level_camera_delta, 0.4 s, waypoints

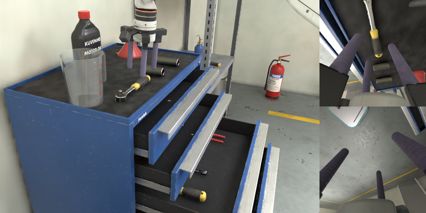R 645 116 504, 0 100 0, -91 0 41, 116. L -52 300 872, -7 100 3, -91 -8 40, 75. Camera 1329, 1 45 89, 100 -2 0

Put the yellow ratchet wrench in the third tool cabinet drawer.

R499500500 L494555500499503498497
